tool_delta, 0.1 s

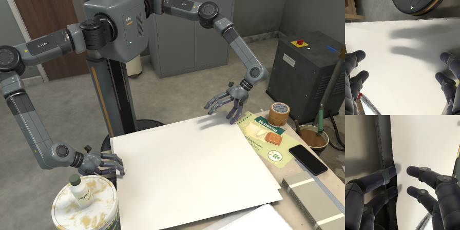R -280 905 672, 68 71 20, 68 -71 21, 16, tips 22 -18 176, 22 17 176, -22 18 176, -22 -17 175. L 197 870 977, -61 77 -18, 74 64 22, 140, tips 22 80 176, 22 -80 176, -22 -80 176, -22 79 176. Camera 967, -3 66 75, 100 5 0

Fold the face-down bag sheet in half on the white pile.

R499500501500500500499t500501500i500499500m500500500r500500500 L500501502501500500501t500500501i500500500m500500500r500503500
